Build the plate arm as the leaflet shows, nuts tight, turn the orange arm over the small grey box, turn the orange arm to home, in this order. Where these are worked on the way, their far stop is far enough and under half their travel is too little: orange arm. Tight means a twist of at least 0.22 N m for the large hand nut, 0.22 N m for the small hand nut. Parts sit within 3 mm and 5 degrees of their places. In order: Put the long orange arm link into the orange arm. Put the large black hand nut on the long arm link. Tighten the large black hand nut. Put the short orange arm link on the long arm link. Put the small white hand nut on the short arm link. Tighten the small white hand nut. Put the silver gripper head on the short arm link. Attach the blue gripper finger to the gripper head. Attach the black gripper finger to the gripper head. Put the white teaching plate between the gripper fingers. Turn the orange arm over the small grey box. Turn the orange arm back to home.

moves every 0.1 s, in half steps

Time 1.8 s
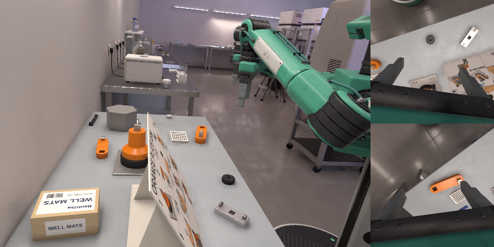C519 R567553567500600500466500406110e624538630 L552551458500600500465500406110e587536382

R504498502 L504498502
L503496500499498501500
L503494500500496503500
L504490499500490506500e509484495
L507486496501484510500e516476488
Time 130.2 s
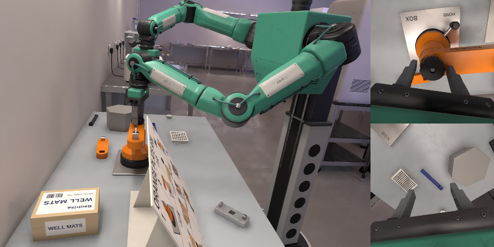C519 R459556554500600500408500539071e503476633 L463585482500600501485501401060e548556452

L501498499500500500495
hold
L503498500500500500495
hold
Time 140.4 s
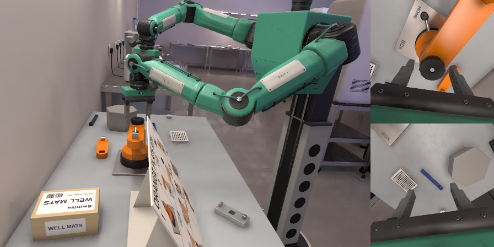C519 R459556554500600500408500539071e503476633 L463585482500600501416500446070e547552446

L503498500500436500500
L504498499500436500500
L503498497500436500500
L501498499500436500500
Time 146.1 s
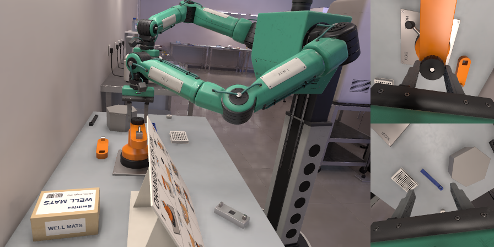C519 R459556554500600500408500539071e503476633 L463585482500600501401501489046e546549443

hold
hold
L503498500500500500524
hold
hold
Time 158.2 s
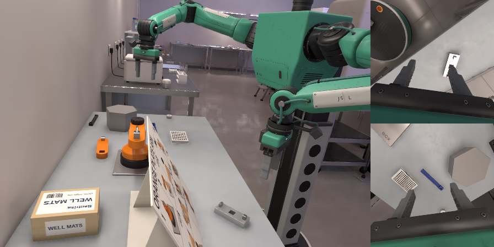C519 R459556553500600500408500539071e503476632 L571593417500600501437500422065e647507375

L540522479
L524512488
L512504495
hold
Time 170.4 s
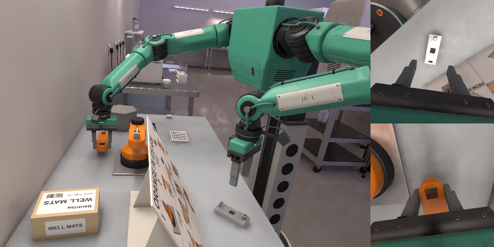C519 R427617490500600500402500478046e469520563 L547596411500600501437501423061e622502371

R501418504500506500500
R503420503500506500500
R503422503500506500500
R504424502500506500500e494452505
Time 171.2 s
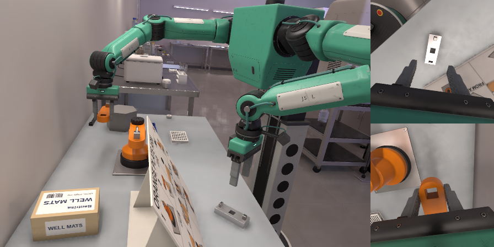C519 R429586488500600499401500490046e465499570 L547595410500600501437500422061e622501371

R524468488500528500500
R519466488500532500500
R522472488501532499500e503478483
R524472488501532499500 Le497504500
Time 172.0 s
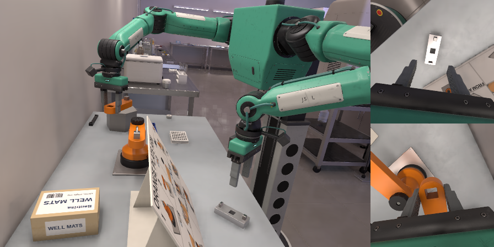C519 R439576481500600500407500536046e466492567 L547596411500600501437501423061e622502371

R532476481501532501500e508478479
R535488484500534500500
R533480483500534500500
R536488483500532500500
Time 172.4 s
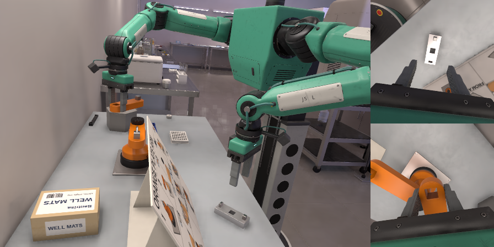C519 R446573477500600500419500558046e467488564 L547596410500600501437501423061e622502371

R535490484500532500500
R535492484500534500500
R536494486501534499500
R537494484501532499500
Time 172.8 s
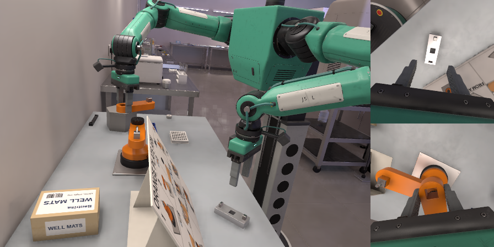C519 R453571473500600500435500576046e468486560 L547596411500600501437501423061e622502371

R537494484500532500500
R537496484500534500500
R537498484500534500500
R537500484500532500500
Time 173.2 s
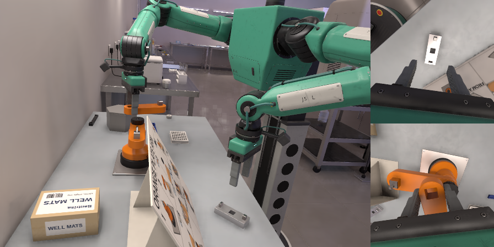C519 R460571469500600500455500590046e469484556 L547596411500600501437501423061e622502371

R536498483499532499500
R537498482499532499500e511492474
R535500484500530500500
R530500488500526500500
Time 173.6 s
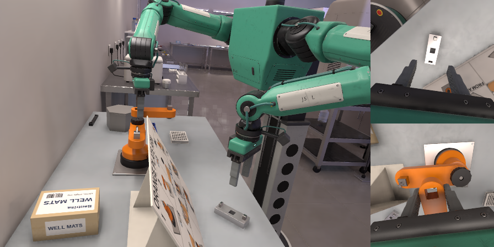C519 R467572465500600500477500597046e471482552 L547596411500600501437501423061e622502371

R521500494501518499500
R514498498501512499500
hold
hold
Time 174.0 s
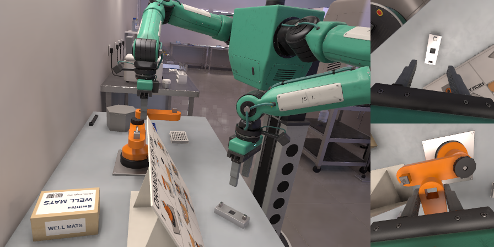C519 R470572464500600501487499599046e472481550 L547596411500600501437501423061e622502371

R503496503497500500500
hold
hold
R500496500
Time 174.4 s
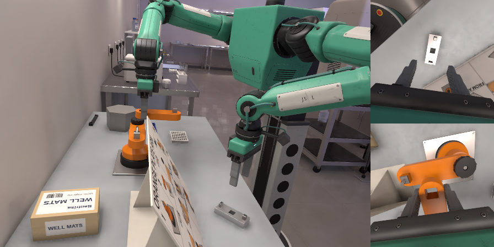C519 R471572464500600500487500599046e472481550 L547596411500600501437501423061e622502371

R500498494
R500498489
R501498483
R499498476
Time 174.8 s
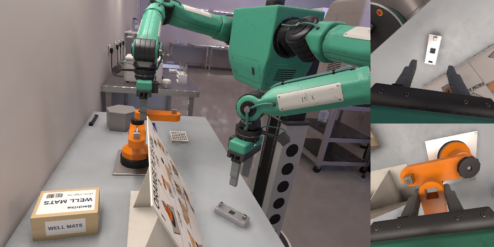C519 R470572461500600500487500599046e473482548 L547596411500600501437501423061e622502371

R498498472500498500500
R500498470
R500498470
R500500470
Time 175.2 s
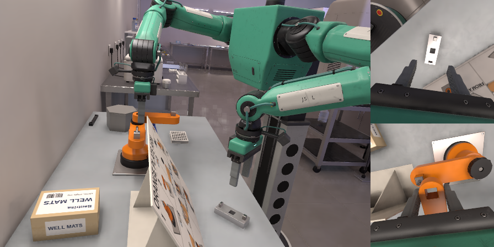C519 R470573454500600500486500599046e475485542 L547596410500600501437501423061e622502371

R498500474
R499506479500498500500
R499514484
R502520493
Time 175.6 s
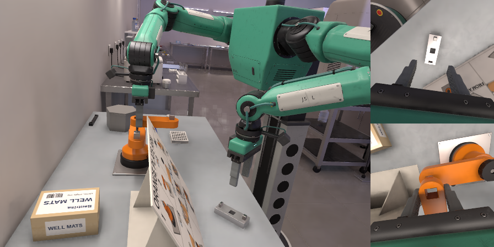C519 R469575449500600500485500599046e478488537 L547596411500600501437501423061e622502371

R500520500
R500514503
R501508504
hold
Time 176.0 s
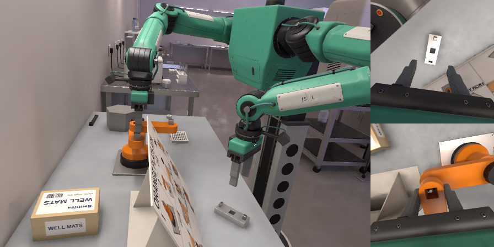C519 R469578449500600500485500599046e478491536 L547596411500600501437501423061e622502371

R503498503
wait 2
R501496501
R503496500
R503498500
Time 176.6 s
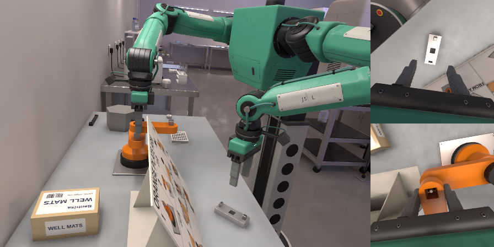C519 R469579448500600500485500599046e478491536 L547596411500600501437501423061e622502371

R503498500
R501498501
R501500501
R500502503
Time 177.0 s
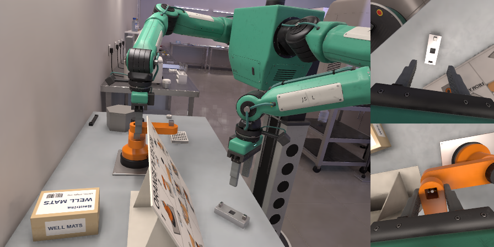C519 R469579448500600500485500599046e479492535 L547596411500600501437501423061e622502371

R503504503
R503504503
R503504503
R503506503
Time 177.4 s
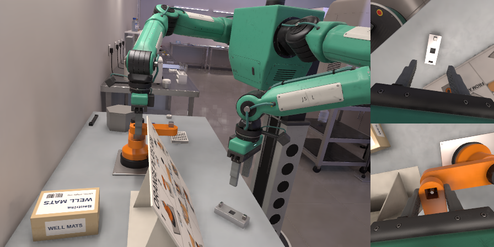C519 R469580448500600500485500599046e479492535 L547596411500600501437500423061e622502371

R501508501
R501508501
R504506502
R504506502
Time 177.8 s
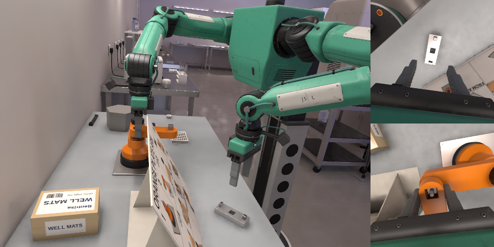C519 R469583448500600500486500599046e479494535 L547596411500600501437501423061e622502371

R504504502
R504504502
R503506503
R503508503
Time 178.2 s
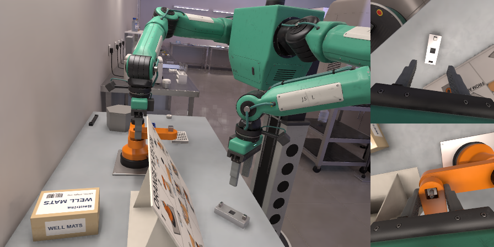C519 R469584448500600500486500599046e479495534 L547596411500600501437501423061e622502371

R503502503
R504500502
R504500502
hold
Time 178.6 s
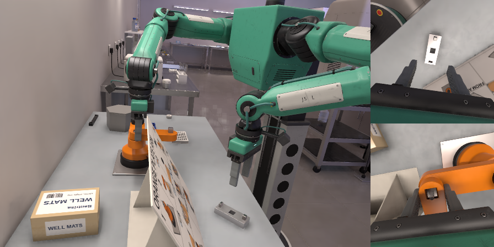C519 R469585448500600500486500599046e479495534 L547596411500600501437501423061e622502371

hold
hold
R503498503499500499514
R503498503499500499512
hold
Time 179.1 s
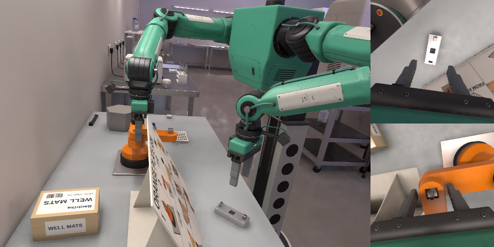C519 R469585448500600500486500599059e479495534 L547596410500600501437501422061e622502371

R501498501
hold
hold
R501494504
R501484504
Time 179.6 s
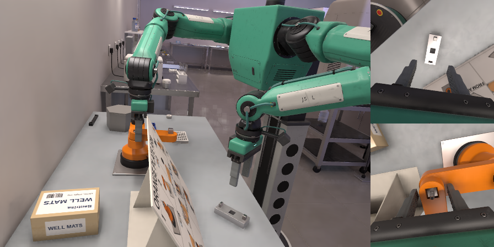C519 R469585448500600500486500599058e479495535 L547596410500600501437501423061e622502371

R501466504
R503444503
R504428510
R502418520
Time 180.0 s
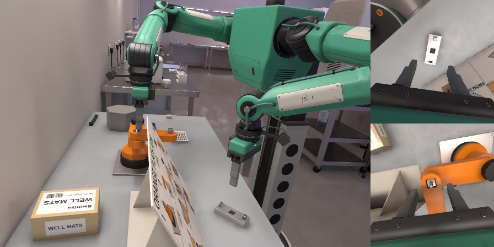C519 R469573449500600500486500599058e478489537 L547596410500600501437501423061e622502371

R503424538501494499500
R502442561501482499500
R503464579500472500500
R502478591500470500500
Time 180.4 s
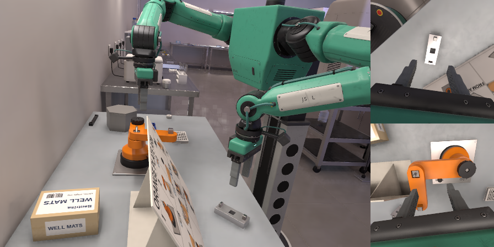C519 R469562461500600500472500596058e473479548 L547596411500600501437501423061e622502371

R506484595500470500500e476472580
R506486595501470499500
R506486595501472499500
R505488594501472499500
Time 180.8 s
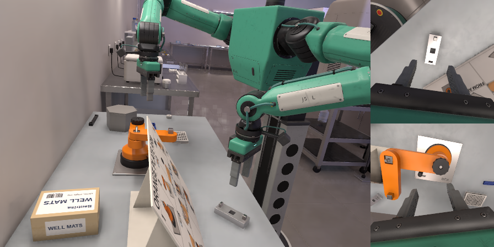C519 R471560481500600500453500588058e469473566 L547596411500600501437501423061e622502371

R504490595500470500500
R505494596500470500500
R508500597500470497500
R511504594501468499500e498496581
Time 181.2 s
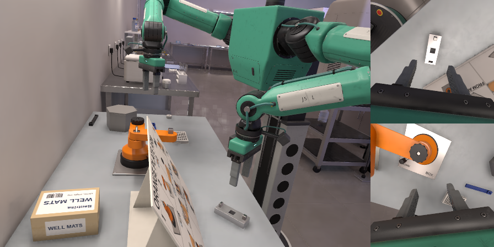C519 R472559500501600500434501575058e467471585 L547596411500600501437501423061e622502371

R512510592500468500500
R512514592500470500500
R512516595501470499500
R512516595501470499500e511506582
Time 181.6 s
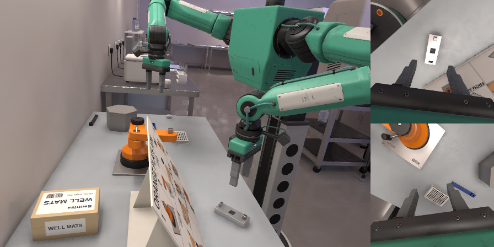C519 R474562519501600500419500559058e468472603 L547596411500600501437501423061e622502371

R512514592500470500500
R514514591500470500500
R512514592500470500500
R511516594500468500500e528512586
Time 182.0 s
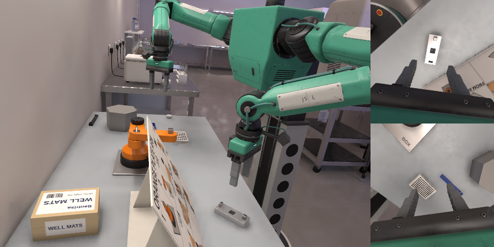C519 R476565538501600500408501539058e472474622 L547596411500600501437501423061e622502371

R511516594500468500500
R511514591500468500500
R511512591501470499500
R511510591501470499500e552538594
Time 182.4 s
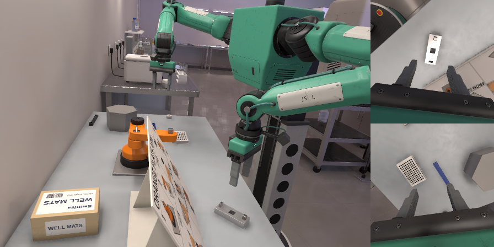C519 R478568557501600500401501517058e480477641 L547596411500600501437501423061e622502371

R509512592500470500500
R511514594501470501500e569548595
R511514594501468501500
R512518592500468500500
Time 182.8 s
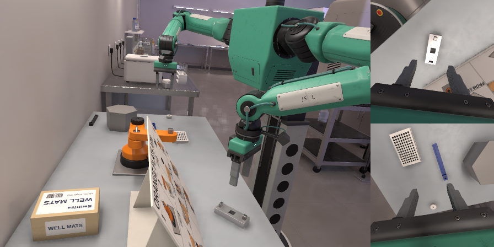C519 R480572576500600500400500494058e495487661 L547596411500600501437501423061e622502371

R514518591500468500500e588546577
R514520591500470500500 Le497502500
R512528590501472499500
R511538585500472500500
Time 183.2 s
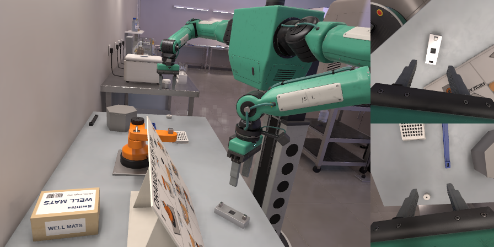C519 R483577595501600499404501473058e515496676 L547596411500600501437500422061e622502371

R510542578501474501500
R510554573501476501500
R506558568500478500500
R506558568500480500500
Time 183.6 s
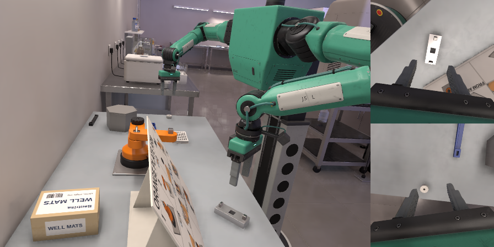C519 R484588610501600500410501457058e530500683 L547596411500600501437500423061e622502371

R509560568500480500500
R509560568500480500500
R510556564501480501500
R509552554501482501500
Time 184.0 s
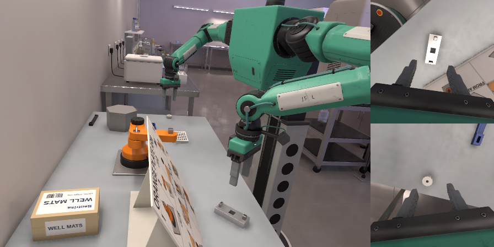C519 R486601624501600500417501444058e538501685 L547596411500600501437500423061e622502371

R508542541500486500500
R506528530500492500500
R504512516500496500500
R503504506
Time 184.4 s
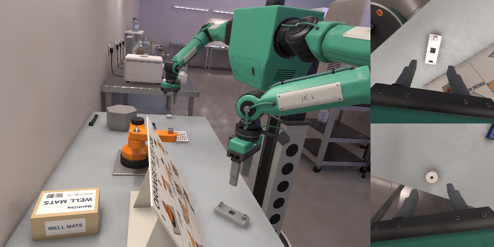C519 R487606629501600500421501439058e540501686 L547596411500600500437500423061e622502371

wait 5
R501498499
hold
R501498499
hold
hold
